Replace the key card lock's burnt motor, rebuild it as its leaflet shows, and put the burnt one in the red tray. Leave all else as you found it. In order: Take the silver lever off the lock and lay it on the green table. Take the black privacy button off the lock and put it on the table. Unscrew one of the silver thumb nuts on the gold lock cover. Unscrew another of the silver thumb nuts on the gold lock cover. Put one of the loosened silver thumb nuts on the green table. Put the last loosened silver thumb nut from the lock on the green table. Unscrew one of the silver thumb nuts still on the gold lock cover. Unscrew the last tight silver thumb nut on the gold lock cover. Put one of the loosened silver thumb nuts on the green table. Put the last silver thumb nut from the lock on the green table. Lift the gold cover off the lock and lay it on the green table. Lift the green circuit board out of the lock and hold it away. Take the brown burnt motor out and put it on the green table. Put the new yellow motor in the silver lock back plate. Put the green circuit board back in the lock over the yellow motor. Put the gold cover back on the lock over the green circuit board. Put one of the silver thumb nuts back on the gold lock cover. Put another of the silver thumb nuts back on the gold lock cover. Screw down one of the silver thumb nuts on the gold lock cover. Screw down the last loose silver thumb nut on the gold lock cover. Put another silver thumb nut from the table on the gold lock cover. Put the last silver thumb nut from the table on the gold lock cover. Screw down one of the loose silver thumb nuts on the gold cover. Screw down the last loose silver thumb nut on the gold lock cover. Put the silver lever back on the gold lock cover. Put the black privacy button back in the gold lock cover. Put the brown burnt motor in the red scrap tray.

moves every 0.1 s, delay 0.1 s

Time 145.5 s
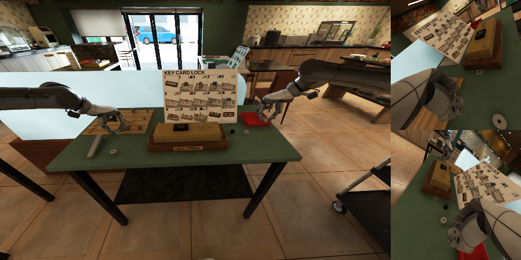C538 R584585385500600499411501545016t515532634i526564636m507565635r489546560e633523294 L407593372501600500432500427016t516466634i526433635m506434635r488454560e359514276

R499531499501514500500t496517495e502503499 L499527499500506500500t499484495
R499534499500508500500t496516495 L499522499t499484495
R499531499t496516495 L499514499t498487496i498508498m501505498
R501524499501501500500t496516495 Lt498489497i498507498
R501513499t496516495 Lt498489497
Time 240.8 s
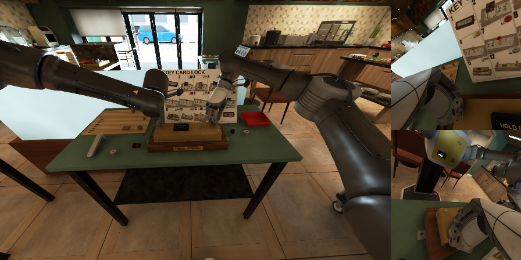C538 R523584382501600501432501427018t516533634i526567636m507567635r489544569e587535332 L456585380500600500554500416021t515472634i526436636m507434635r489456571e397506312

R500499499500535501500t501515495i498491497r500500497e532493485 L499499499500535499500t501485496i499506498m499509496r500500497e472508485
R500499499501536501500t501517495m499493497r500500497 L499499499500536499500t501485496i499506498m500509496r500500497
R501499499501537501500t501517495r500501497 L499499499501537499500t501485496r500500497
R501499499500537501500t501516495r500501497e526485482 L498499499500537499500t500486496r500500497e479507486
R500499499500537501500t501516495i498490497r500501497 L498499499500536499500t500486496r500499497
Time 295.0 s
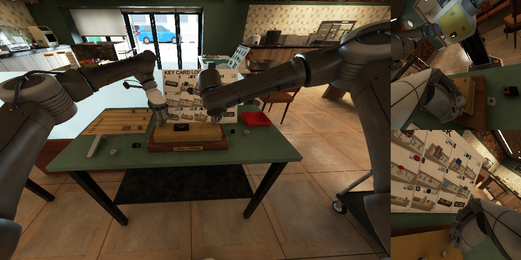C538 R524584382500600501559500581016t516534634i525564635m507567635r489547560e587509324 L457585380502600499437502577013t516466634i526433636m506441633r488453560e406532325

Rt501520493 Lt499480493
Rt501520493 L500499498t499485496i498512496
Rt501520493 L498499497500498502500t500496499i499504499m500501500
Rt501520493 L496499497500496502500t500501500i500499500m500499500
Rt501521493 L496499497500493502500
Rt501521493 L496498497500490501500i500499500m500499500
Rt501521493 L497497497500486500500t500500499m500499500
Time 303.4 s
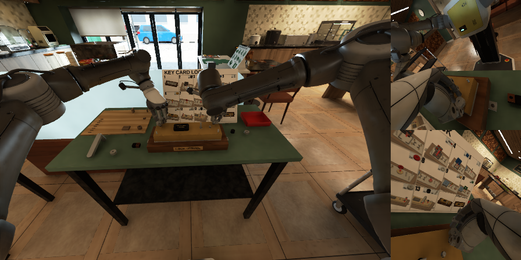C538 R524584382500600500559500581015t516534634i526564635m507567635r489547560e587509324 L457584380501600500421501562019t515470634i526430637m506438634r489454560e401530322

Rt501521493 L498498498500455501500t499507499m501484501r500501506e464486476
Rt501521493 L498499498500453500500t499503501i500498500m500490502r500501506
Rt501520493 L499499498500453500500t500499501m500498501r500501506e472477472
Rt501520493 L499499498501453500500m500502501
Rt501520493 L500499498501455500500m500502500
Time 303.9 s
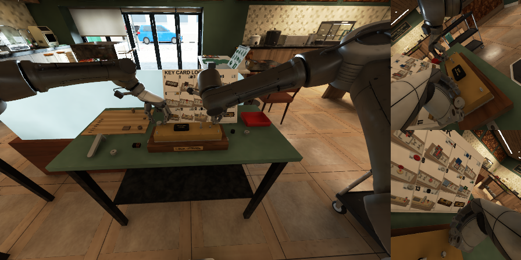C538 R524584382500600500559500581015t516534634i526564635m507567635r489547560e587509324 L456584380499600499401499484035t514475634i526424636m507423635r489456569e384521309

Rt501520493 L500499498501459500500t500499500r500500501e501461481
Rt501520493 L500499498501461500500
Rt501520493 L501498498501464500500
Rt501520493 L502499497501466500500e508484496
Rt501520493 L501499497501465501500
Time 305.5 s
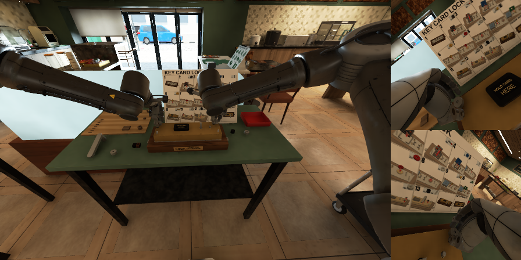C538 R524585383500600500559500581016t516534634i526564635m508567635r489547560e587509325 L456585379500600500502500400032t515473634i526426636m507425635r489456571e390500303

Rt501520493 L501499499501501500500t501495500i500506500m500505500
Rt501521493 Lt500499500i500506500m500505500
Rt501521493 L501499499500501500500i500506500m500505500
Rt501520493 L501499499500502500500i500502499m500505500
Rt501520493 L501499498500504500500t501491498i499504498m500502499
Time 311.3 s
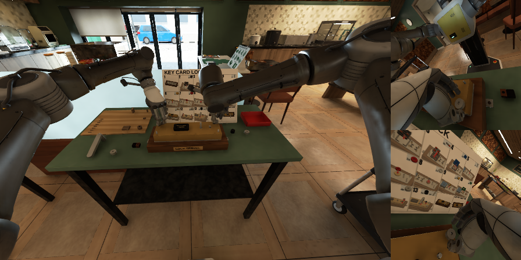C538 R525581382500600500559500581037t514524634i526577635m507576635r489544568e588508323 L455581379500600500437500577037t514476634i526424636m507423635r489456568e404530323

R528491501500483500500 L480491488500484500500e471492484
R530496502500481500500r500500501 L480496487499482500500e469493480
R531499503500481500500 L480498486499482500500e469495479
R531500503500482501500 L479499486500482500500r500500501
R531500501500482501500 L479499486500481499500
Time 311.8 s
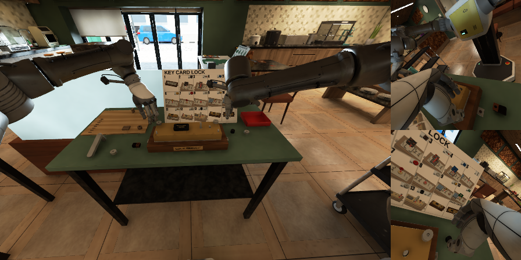C538 R539576384500600500532500595036t514525634i526577635m507576635r489543571e607508313 L445576373500600500418500557036t514475634i526423636m507424635r489456571e388525314

R531499500500481500500e530506477 L478499486500481499500
R530499501500481500500 L478499487500482500500
R530499502500482501500 L478499487500482500500
R531502502500482501500 L479499487500482499500
R530505502500482500500 L478499487500482499500e479495472
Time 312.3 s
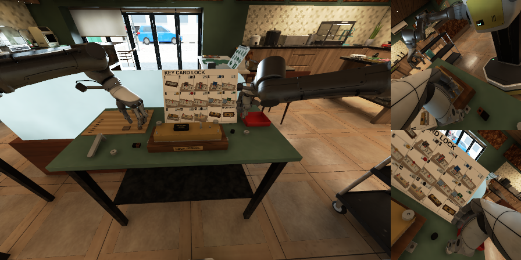C538 R556576385500600499498501600036t514525634i526577635m507576635r489543571e623512301 L434577367500600500403500525036t514475634i526423636m507424635r489456571e371523299

R525512502500482500500 L478499487500482500500e481493471
R519520501500482500500 L478499487500482500500
R512525501501482501500 L479499487500482500500
R505528500500482501500 L479499486500482500500
R501527499500488500500 L479500486500482500500
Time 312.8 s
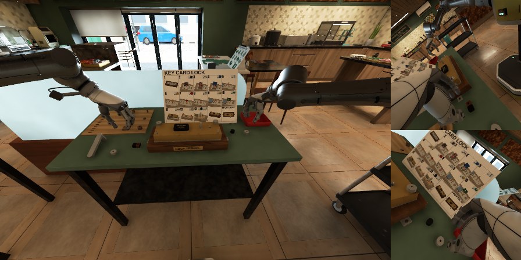C538 R567585387500600499464501593036t514525634i526577635m507576635r489543571e631517294 L422577360500600500400500491036t514475634i526423636m507424635r489456571e360520283

R500524498500495500500e498508507 L480501486500482500500
R500516499 L481505487500482500500
L482509488500481500500
L486515490500481500500
L491519492501482500500
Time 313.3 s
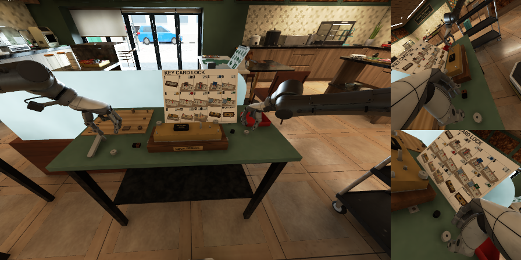C538 R567595387500600499454501589036t514525634i526577635m507576635r489543571e631521296 L411579354500600499410500457036t514475634i526423636m507424635r489456571e353519266

L495523495501483500500
L498525498500484500500
L500524499500490500500e499503500
L501522498501496500500e500502503
L501514498
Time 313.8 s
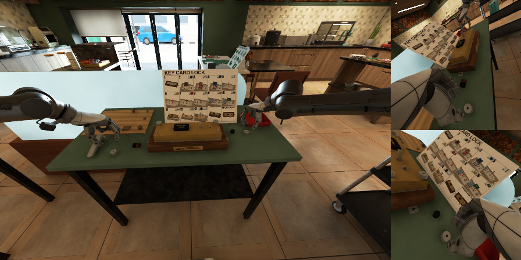C538 R567595387500600499454501589036t514525634i526577635m507576635r489543571e631521296 L408591352500600499426500433036t514475634i526423636m507424635r489456571e351521260

hold
hold
L500499499
L500500499
R500507497 L500508499
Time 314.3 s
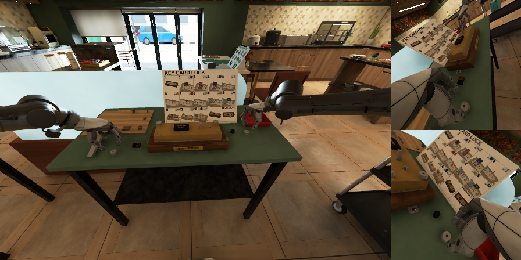C538 R567595387500600499454501589036t514525634i526577635m507576635r489543571e631521296 L408595352500600500426500432036t514475634i526423636m507424635r489456571e350521260

R498517495 L500519498
R498522496 L500523499
R499520498 L500519500
R500512498 L500512500
hold
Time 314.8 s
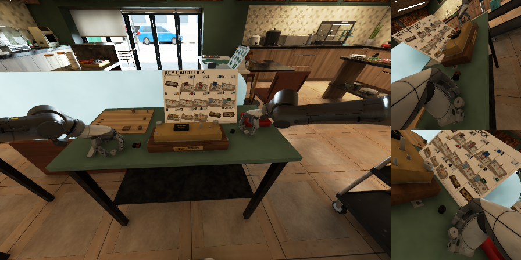C538 R567604386500600499454501589036t514525634i526577635m507576635r489543571e631525297 L408605352500600500426500433036t514475634i526423636m507424635r489456571e350524262

hold
hold
Ri500499500m499499500 Lt500499500i500502500
R501499500t501504500i500496500m499496500 Lt501496500i500506500m500504500
Ri500495500m500495500 Lt501495500m500505500
Rt501504500i500495500m500495500 Lt501495500i500507499m500505500
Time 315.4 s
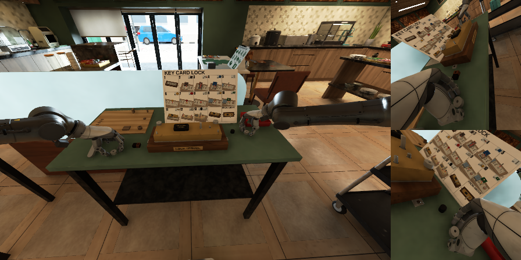C538 R567604386500600499454501589031t515527634i526574635m506574635r489543571e631526297 L408605352500600500426500432031t515473634i526426636m507426635r489456571e350524263

Rt501503500i500495500m500495500 Lt501496500i500507499m500505500
Rt500503500i500495500m500495500 Lt501496500i500506500m500505500
Rt500503500i500495500m500495500 Lt501496500i500504500m500505500
Rt501503500i500495500m500495500 Lt500500499i500499500m500505500
Rt500499500i500497500m500500499 Lm500505500
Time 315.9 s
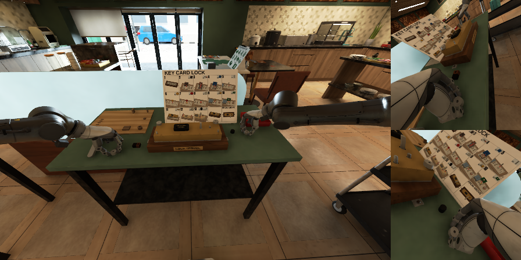C538 R567604386500600499454501589020t515531634i526567636m507566636r489543571e631526297 L408605352500600500426500432020t515469635i526433636m507434635r489456571e350524263

Rt500506499i499497499m500497499 Lt500499500i500501500m500500499
Rt501513497i499495498m500495498r500500497 Lt501491499i499505499m500501499r500500499
Rt501516496i499494498m500494498 Lt502484497i499508498m500504498r500500497
Rt501512497i499495498m500495498r500500497 Lt502481495i498509497m500508497
Rt501512497i499493498m500494498r500500497 Lt501483495i498510497r500500497
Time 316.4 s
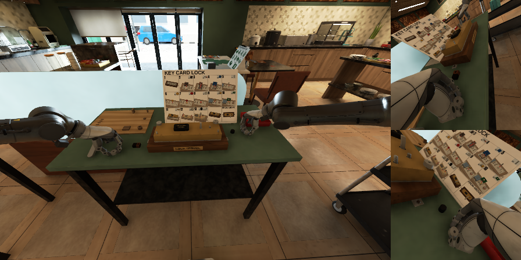C538 R567604386500600499454501589017t516532634i526566636m507565635r490543568e632526297 L408605352500600500426500432017t516467634i526433636m507435635r489456569e350524263

Rt501512497r500500497 Lt501483495i498511497m499508497r500500497
Rt501512497r500500497 Lt501483495r500500497
R500497499t501513496r500501497 L501498499t501483495r500499497
R500490499t501513496m499494497r500501497 L501491498t501482494r500499497
R500480499501499500500t501514496m499493497r500501497 L500481498t501482494m500506497r500499497
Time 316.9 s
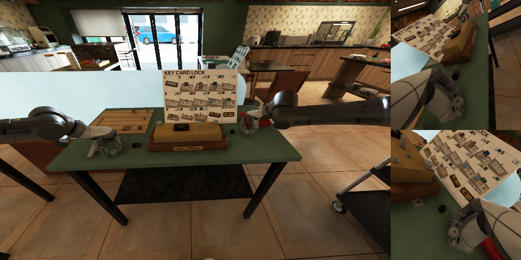C538 R567604386500600499454501589017t516532634i526566636m507565635r489544564e632525297 L408605352500600500426500432016t516467634i525434636m506437635r489455565e350524263

R500473498501495500500t501514496 L500472498500497500500t501482494r500499497
R500471498500491500500t501514496r500501498e496483497 L501467499500492500500t501483495r500499497
R500474499500487500500t501515496i498492497r499502499 L501469500501487500500t501483495r500499498
R500477500500483500500t501516495i498491497m500492497 L500472500501484500500t501483495
R500480500499481500500t501517495 L501474499500482500500t501483495
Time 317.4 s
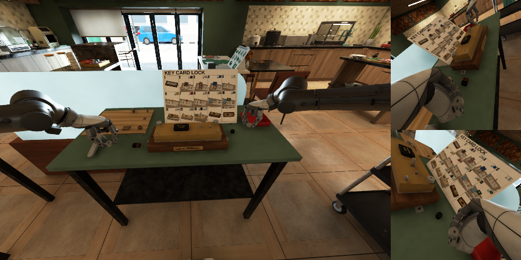C538 R567591386500600500440500580017t516532634i526566635m507565635r489546560e631519294 L408590352500600501437501423016t516467634i526434636m507436635r489454560e350521258

R500480499499481499500t501517495 L504474499500481500500t501483495
R499480499500481499500t501517495 L508476500500481500500t501483495
R497480498500480500500t501517495 L513479502500482500500t501483495
R495482497500480500500t501517495 L518485504500482500500t500483495e506494517
R492484496499481500500t501517495 L521492505500482500500t500483495e508494523
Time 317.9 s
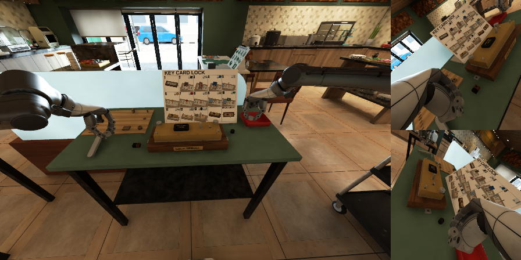C538 R566580385501600500416500554016t516532634i526566635m507565635r489547560e630518296 L412578352500600500467501406016t516467634i526434636m507436635r489454560e350519256

R489487494499481500500t501517495 L523496505500482500500t500483495
R485491492500481500500t501517495 L524499505500481500500t500483495
R484496491500481500500t501517495 L525500505500481500500t500483495m500506498
R483498492499481500500t501517495e487503516 L526499505500482500500t500483495
R483499492499481500500t501517495e485502517 L526498505500482500500t500483495
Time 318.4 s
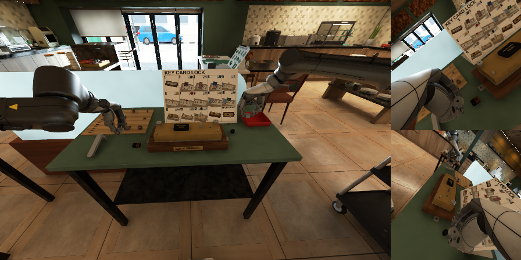C538 R559576382500600500402500521016t516532634i526566635m507565635r489547560e626520302 L425577355500600500501500400016t516467634i526434636m507436635r489454560e355516270

R483498491499481500500t501517495 L525498505501482501500t500483495
R483499491500481500500t501517495 L525499505500482501500t500483495m499507497
R482500491500481500500t501517495 L526499506500482500500t500483495e530491539
R482500491500481499500t501517495 L527500505500481500500t500483495
R483499491500481499500t501517495 L526499505500481500500t500483495
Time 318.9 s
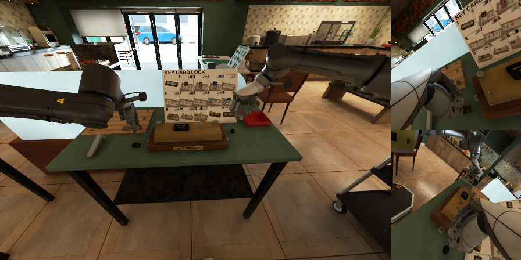C538 R549576378500600500401500485016t516532634i526566635m507565635r489547560e619521309 L439576359500600500535500406016t516467634i526434636m506436635r489454560e367513289

R483498491499481500500t501517495 L525499505500482500500t500483495
R483499491499481500500t501517495 L524499505500482500500t500483495
R482500491500481500500t501517495e480503516 L525502505500484501500t500483495
R482499491500481500500t501517495e479501515 L525504506500488501500t499483495
R483499491500481500500t501517495 L519507504500493500500t499483495
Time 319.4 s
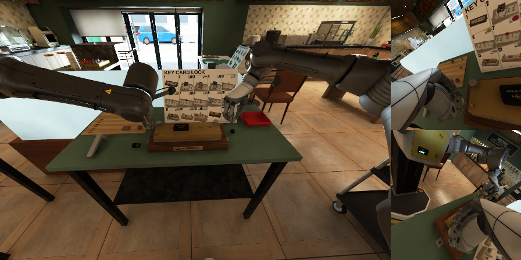C538 R539576373500600501413501451016t516532634i526566635m507565635r489547560e611523317 L452577362500600500563500422016t516467634i526434636m506436635r489454560e385510306

R483499491500481499500t501517495 L510510502t499483495
R482500490500481499500t501517495 L504507500t499483495
R481500490500482500500t501517495 Lt499483495
R481501490499483500500t501517495 Lt499483495m500506497
R481502490499486500500t501517495e478502512 Lt499483495
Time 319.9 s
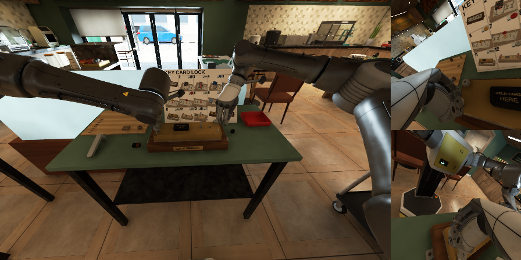C538 R530576368500600501435501424016t516532634i526566635m507565635r489547560e601525324 L457580363500600500566500425016t516467634i526434636m506436635r489454560e392511311

R485506492500492499500t501517495 Lt499483495
R490509494t501517495 Lt499483495m500506498
R495506496t501517495 Lt499483495
R499502498t501517495 Lt499483495
Rt501517495 L500499499t499483495
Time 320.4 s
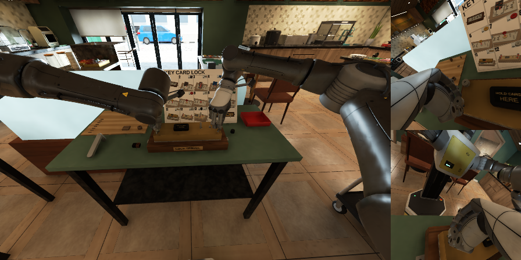C538 R524579366501600500443501418016t516532634i526566635m507565635r489547560e595526327 L457580363500600500566500425016t516467634i526434636m507436635r489454560e392511311

Rt501517495 Lt498483495
Rt501517495 Lt498483495
R499500499t501517495 L499500499t498483495
R498501499t501517495 L498501498t498483495
R498501499t501517495 L498501498t498483495
R498502499t501517495 L498501498t498483495
R498503499t501517495 L499503498t498483495
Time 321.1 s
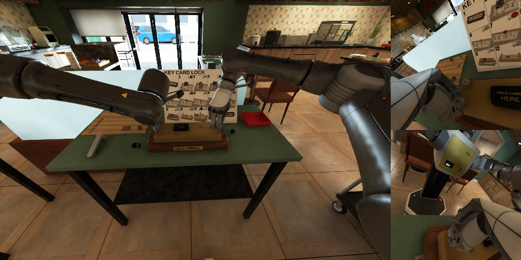C538 R524580366501600500443501418016t516532634i526566635m507565635r489547560e595527327 L456581363500600500566500425016t516467634i526434636m507436635r489454560e391512311

R499504499t501517495 L500504499t498483495
R500503499t501517495 L501504499t498483495
R500503499t501517495 L500504499t498483495
R500499499t501517495 L500498499t498483495
Rt501517495 Lt498483495
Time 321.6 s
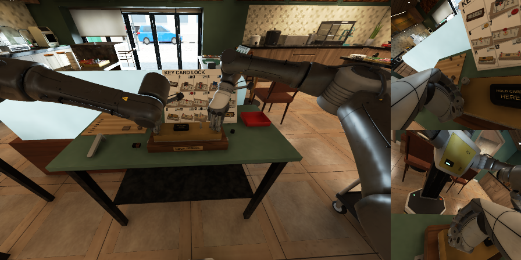C538 R523582366501600500443501418016t516532634i526565635m507565635r489547560e595528328 L456583363500600500566500425016t516467634i526434636m507436635r489454560e391513312

Rt501517495 Lt498483495
Rt501517495 Lt498483495
Rt501517495 Lt498483495i499511496
Rt501517495 Lt498484495
R501499498t501517495 Lt497483495
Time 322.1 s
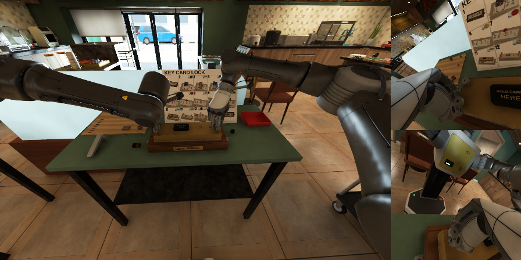C538 R523582366501600500443501418016t516532634i526566635m507565635r489547560e595528328 L456583363500600500566500425016t516467634i526434636m507436635r489454560e391513312

R502500498t501517495 L499499498t498483495
R502500498t501517495 Lt498483495i498510497
Rt501517495 L499500499t498483495
Rt501517495 L499501499t498483495
R501500499t501517495 Lt498483495
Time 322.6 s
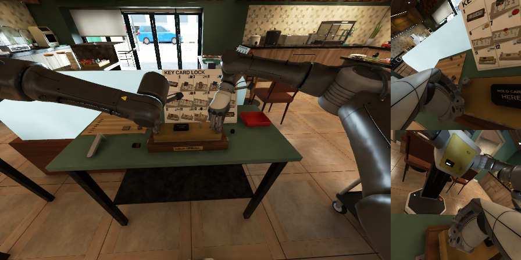C538 R524582366501600500443501418016t516532634i526566635m507565635r489547560e595528327 L455583363500600500566500425016t516467634i527434636m507437635r489454560e391513311

Rt500517495 L500500498t498483495
R500500500t500517495 L501500498t498483495
R499500500t500517495 Lt498483495
R499500499t500517495 L501500500t498483495
R499500498t500517495 L501500500t498483495i497510496
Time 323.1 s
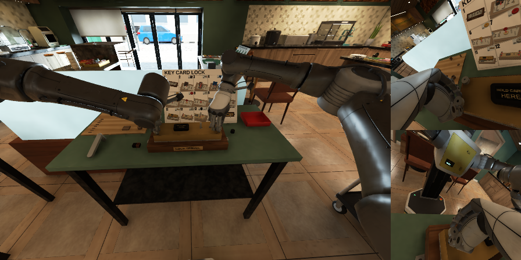C538 R524582366501600500443501418016t516532634i526566635m507565635r489547560e595528327 L456583362500600500566500425016t516467634i527434636m507437635r489454560e391513312

Rt500517495 L500500500t498483495
R500500497t500517495 L499500500t498483495
R501500497t500517495 L498500500t498483495
R501500498t500517495 L499500499t498483495
R501500499t500517495 L499500498t498483495m500505498
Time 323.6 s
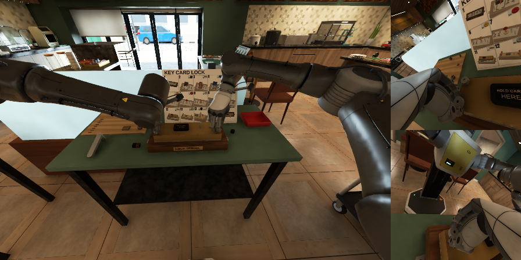C538 R524583365501600501443501418016t516532634i526565635m507564635r489547560e596528327 L456584363500600500566500425016t516468634i526435635m507437635r489454560e391513312

Rt500517495 Lt498483495
R500500499t500517495 L500500499t498483495
R500500499t500517495 Lt498483495
Rt500517495 L500500499t498483495
Rt500517495 Lt498483495
